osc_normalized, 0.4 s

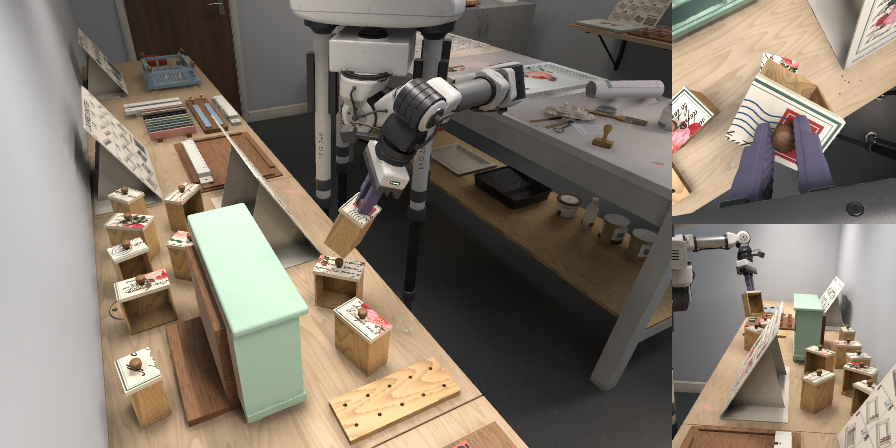R 668 79 271, -9 -39 -92, -90 -37 25, 16. Base. Camera 1406 208 718, -81 -20 -55, -24 97 0

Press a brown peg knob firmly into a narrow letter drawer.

[-0.086, -0.126, -0.022, -0.308, -0.001, 0.304, 1.00, 0.000, 0.000, 0.000]
